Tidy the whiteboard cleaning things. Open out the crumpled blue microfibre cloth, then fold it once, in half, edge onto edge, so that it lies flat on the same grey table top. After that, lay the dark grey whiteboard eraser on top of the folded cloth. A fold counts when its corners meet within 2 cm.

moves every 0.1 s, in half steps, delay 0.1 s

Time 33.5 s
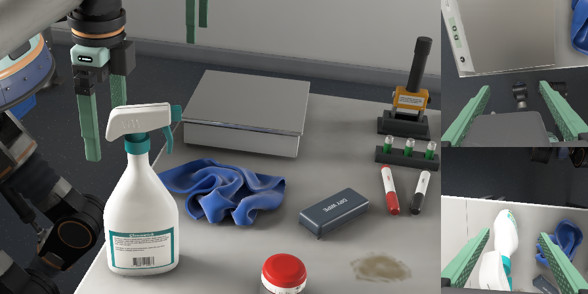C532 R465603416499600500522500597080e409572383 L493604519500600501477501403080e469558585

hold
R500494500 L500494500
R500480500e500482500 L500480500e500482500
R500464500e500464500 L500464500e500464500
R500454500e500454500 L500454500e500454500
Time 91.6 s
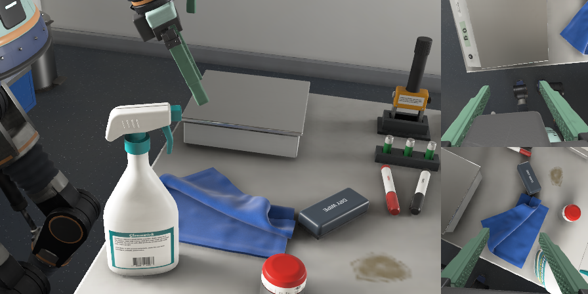C532 R496598445541591499514492401080e422533394 L493589519500600501477501403080e469543585

hold
R503510503499498504460
R504524509498492509460
R507546521495486514460
R512564530493480520500
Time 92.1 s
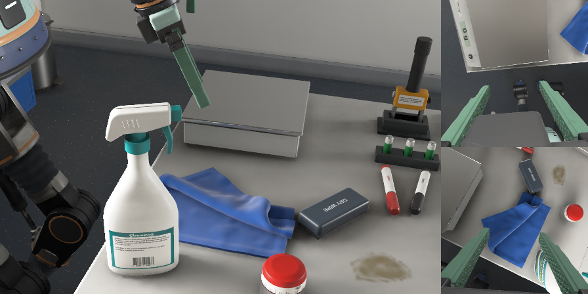C532 R496601446538592499517492402080e424534395 L493589519500600501477501403080e469543585

R516580537492474525460
R517590541492470527463
R515594542495468528500
R515592542497468528500
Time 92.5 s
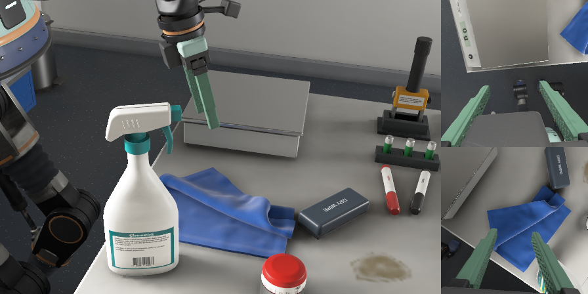C532 R499617454522598499536492407051e435542407 L493589519500600501477501403080e469543585

R513586536498472525500
R510584531498474523500
R507578519500484515500
R504570509
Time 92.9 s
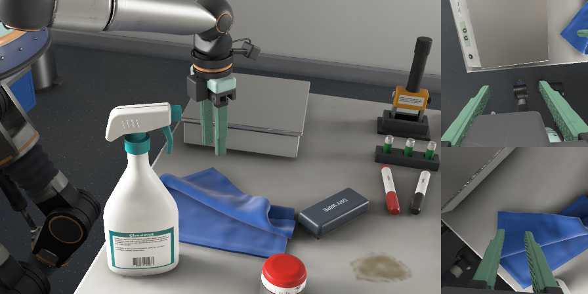C532 R502636462501600500556500417032e444556424 L493589519500600501477501403080e469543585

R504558501
R502546500
R502532500500500498500
R502522500
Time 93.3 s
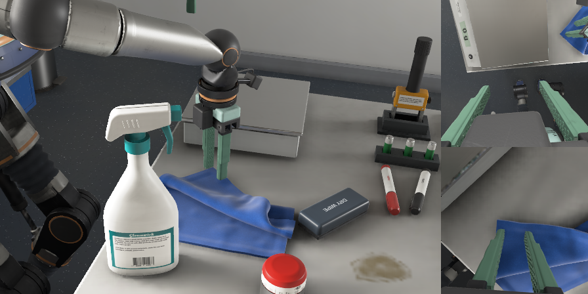C532 R502649463499600501558501419032e444564430 L493589519500600501477501403080e469543585

R502512500
R500504500
hold
hold
R500502500500500500490
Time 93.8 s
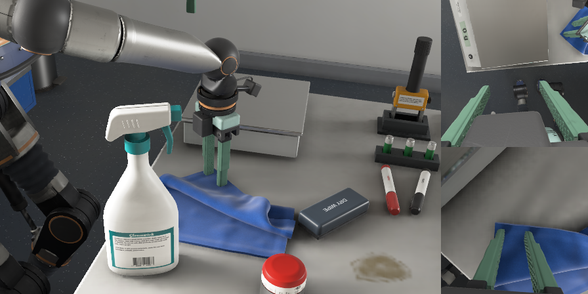C532 R502652463499600500558501419032e444566431 L493588519500600501477501403080e469543585

R500502500500500500490
R500504500500500500490
R500504500500500500490
R500502498500500500490
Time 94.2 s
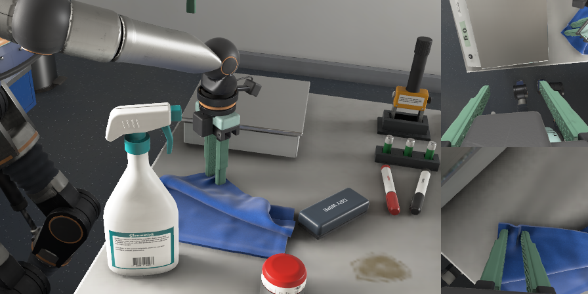C532 R502652463500600500558501419020e444566431 L493589520500600501477501403080e469543585

R498502499500500500494
R500504498500500500495
hold
R500504500
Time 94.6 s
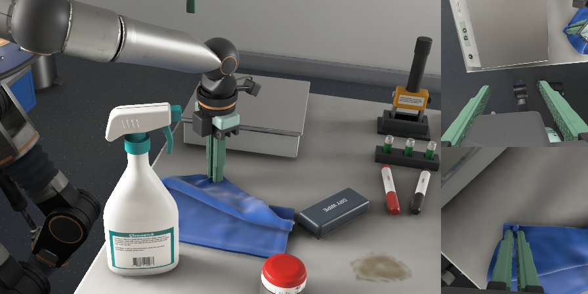C532 R502652463500600501559501419006e444566431 L493588520500600501477501403080e469543585

hold
hold
R500504500500500500490
hold
R500504498
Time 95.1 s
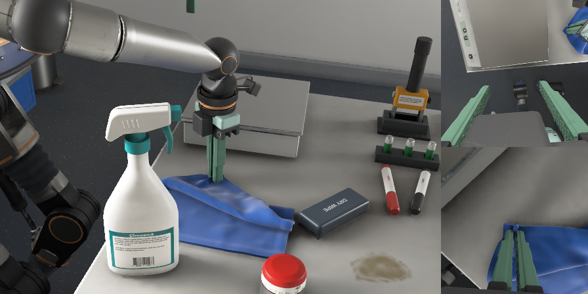C532 R502652464500600501559501419005e444566431 L493588520500600501477501403080e469543585

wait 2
R497494495
R491482490
R484466479498500500500
R479452472498498499500
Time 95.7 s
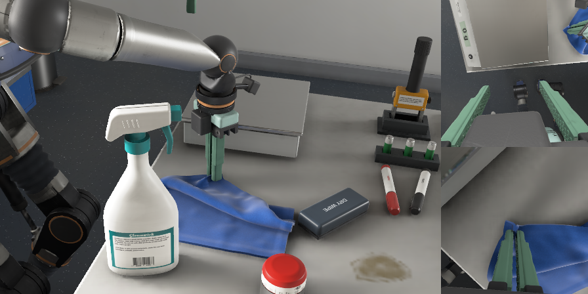C532 R501650462500600501559501419004e444564428 L493589519500600501477501403080e469543585

R472450464496482493500e481450433
R468458456495464489500e473450426
R463468452495454487500e467458426
R457480453492454485500
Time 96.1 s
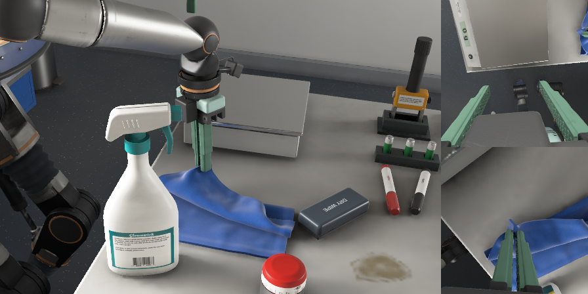C532 R496640455506600498569495428004e440555415 L493589519500600501477501403080e469543585

R453494454490454486500
R451508454489456488500
R452520458489460488500
R456526464489464488500
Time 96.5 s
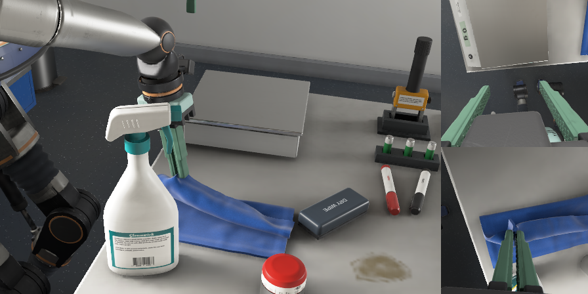C532 R486639445517598496588483455004e431549400 L493588519500600501477501403080e469543585

R466522473490472492500
R477516483493482496500
R488508493498492499500
hold
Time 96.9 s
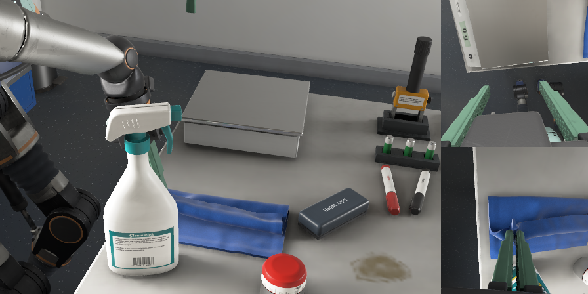C532 R479643439525597494594474476004e425550394 L493589519500600501477501403080e469543585

hold
hold
hold
R498510490
R496518483500498498500
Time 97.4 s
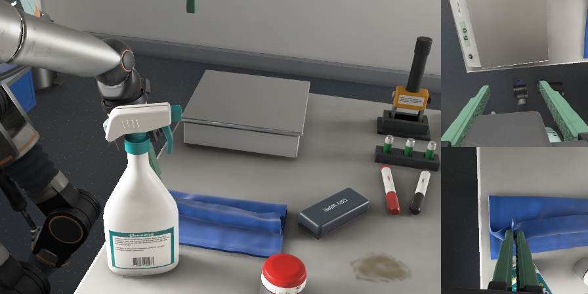C532 R478643438525597494594474477004e424550393 L493589519500600501477501403080e469543585

R495522479
R496520483
R497514488
hold
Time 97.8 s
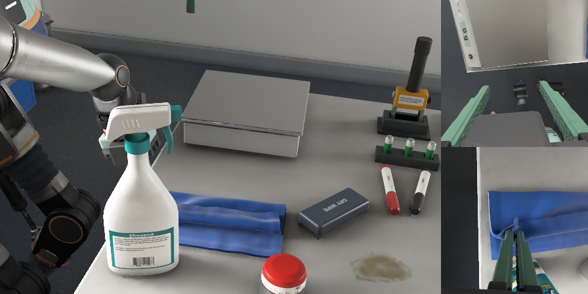C532 R477648435526596494594474478004e422552391 L493589519500600501477501403080e469543585

hold
hold
R500500500498500500526
hold
hold
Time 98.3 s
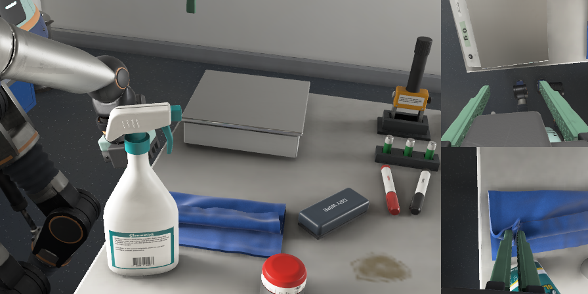C532 R477648434525596493594474478011e422552391 L493589519500600501477501403080e469543585

hold
hold
hold
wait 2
R498490500
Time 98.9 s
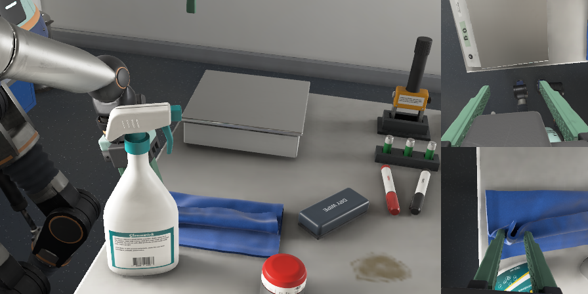C532 R477648434525596493594474478030e422552391 L493589519500600501477501403080e469543585

R498476500
R494454501
R493436504502500500540e485462489
R499426504504506499540e485458491
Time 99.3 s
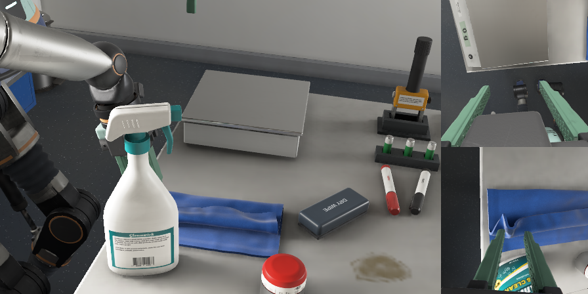C532 R476641434526596493594473478032e421550390 L493589519500600501477501403080e469543585

R507426504505518497540e488464495
R520426507513540493535
R529428509522560488500
R537430509526570487500
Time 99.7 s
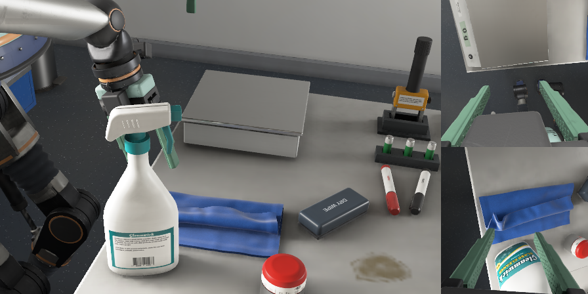C532 R479625436528596494586472456068e418542388 L493589519500600501477501403080e469543585

R542428510528572487500
R542428512530572486500
R542430510530570486500e507478511
R537438509528564489500
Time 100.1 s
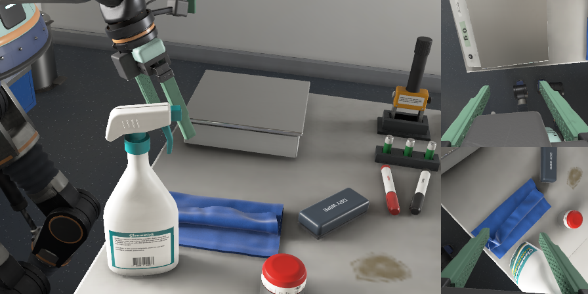C532 R488609438536593497547479414080e418539389 L493589519500600501477501403080e469543585

R533444508525556492500
R522462507517538494500
R515476502511522495500
R506490500506510499500
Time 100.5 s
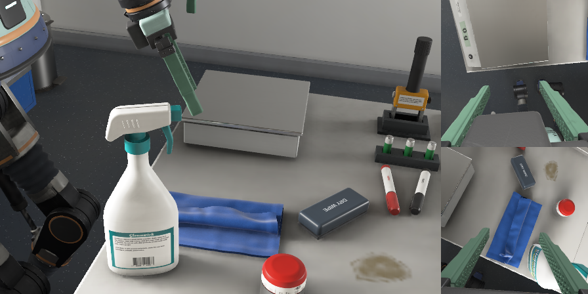C532 R494599439540592497512492401080e419535391 L493589520500600501477501403080e469543585

R502496500502504500500
hold
hold
R504514501499502496460
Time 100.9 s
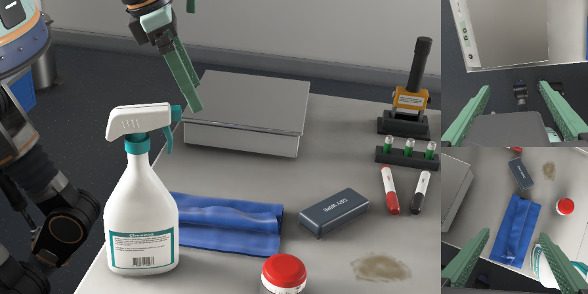C532 R494598439540591498509493401080e419535391 L493589520500600501477501403080e469543585

R509530502498506492460
R514556505495514487460
R520578507493520479460
R525596510494524475460e537548526
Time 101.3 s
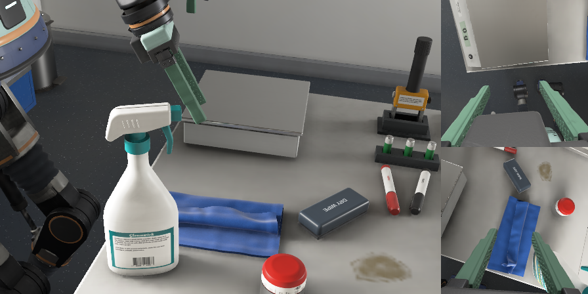C532 R497607440547588492501490400052e421538392 L493588519500600501477501403080e469543585

R527602510493524473467e541562533
R527604510494526468500e541574541 Le500500500
R527604508496524468500e536584545
R526590504496516476500e524576539
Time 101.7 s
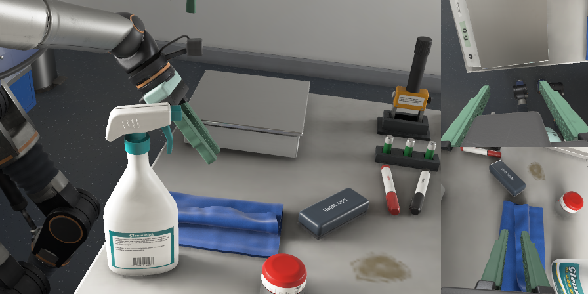C532 R503629442562576478480488403016e430551399 L493589519500600501477501403080e469543585

R522576499497508486500e514562532
R521564495499504494500e508546525
R521554493e505534519
R516538492e503522514
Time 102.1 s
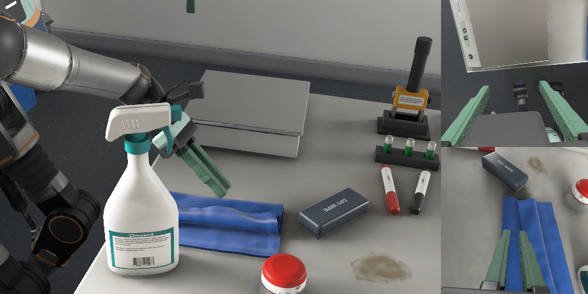C532 R508645442566570473473489404014e434565407 L493588520500600501477501403080e469543585

R509526496e502516510
R503512497e501506504
hold
hold
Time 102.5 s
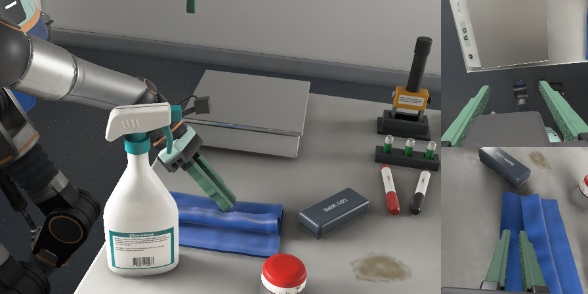C532 R509650441566570473473488404014e435568409 L493589520500600501477501403080e469543585

hold
R500502500
R500504500
hold
hold
R500502500
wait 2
R500504500
R500506500
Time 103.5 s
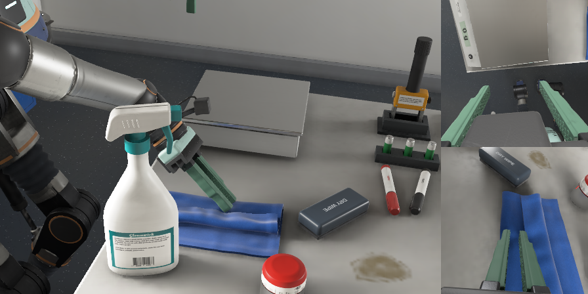C532 R509650441567570473473489404014e435568409 L493589520500600501477501403080e469543585

hold
hold
R499506494506498500513
R497506486510498500527
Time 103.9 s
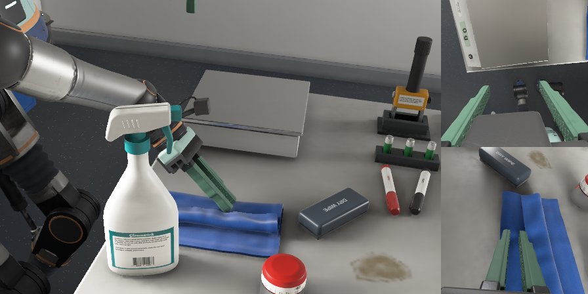C532 R509650441567570474474489404014e435569409 L493589520500600501477501403080e469543585

R496506483508498500500
R496506484506498500530
R496506484504498501500
R497506486504498501526
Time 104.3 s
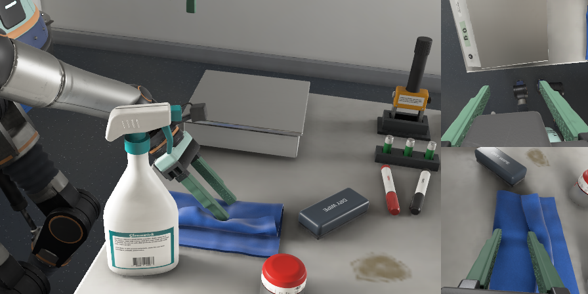C532 R509650438568570478475495403041e432568404 L493588520500600501477501403080e469543585

R497506486
R497506486502498501521
R496506484
R497506486
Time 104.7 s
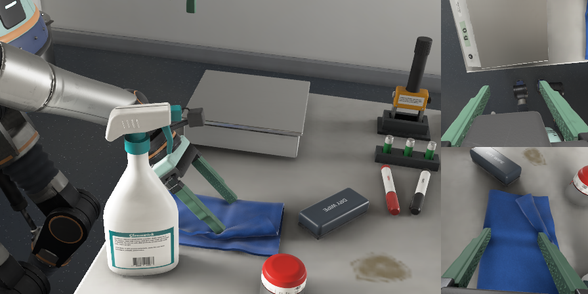C532 R508650435568571481476497403079e429568401 L493588520500600501477501403080e469543585

hold
R498506492
hold
hold
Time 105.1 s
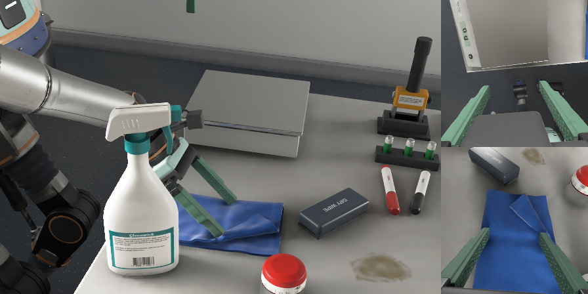C532 R508650434568571482476498403080e428567400 L493588520500600501477501403080e469543585

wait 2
R493494498
R487478499
R481452505e494466483
R475426508e490448476
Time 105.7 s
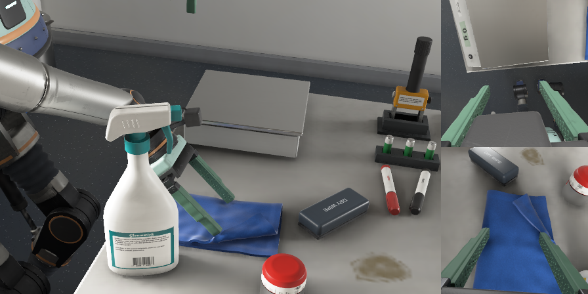C532 R506649434568571481476497403080e427566399 L493589519500600501477501403080e469543585

R473412509500494506500e485436473
R476408510498490515500e486426477
R480398511497486521500e486414485
R481392513497480528500
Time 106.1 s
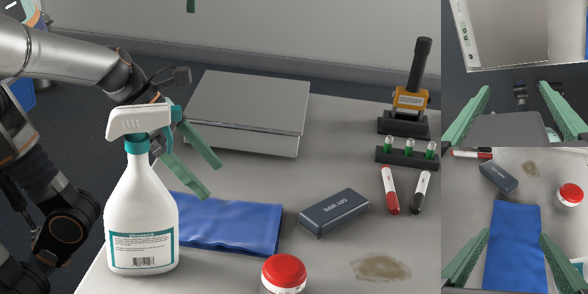C532 R501631435565574483480496402080e425553394 L493589519500600501477501403080e469543585

R483386513499478529500
R481390515499478529500
R483396513500478525500
R484404512501480522500
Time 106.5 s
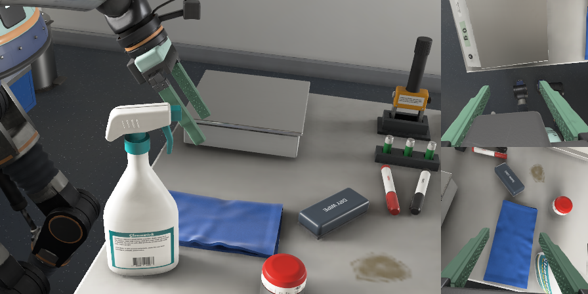C532 R497608438551586490496491400080e421536392 L493589519500600501477501403080e469543585

R488434509502486516500
R494458508500490510500
R499482502
R500494500
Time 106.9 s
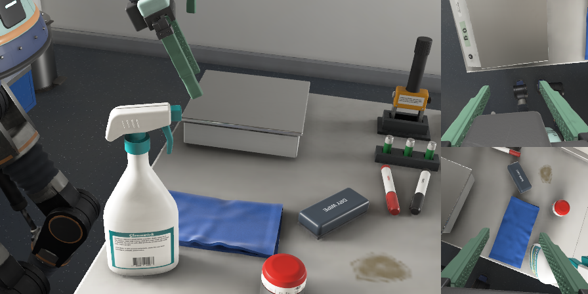C532 R494593440541591496508492401080e419529392 L493589520500600501477501403080e469543585

hold
hold
R511506503501502498460
R523514509503504495460e514500513
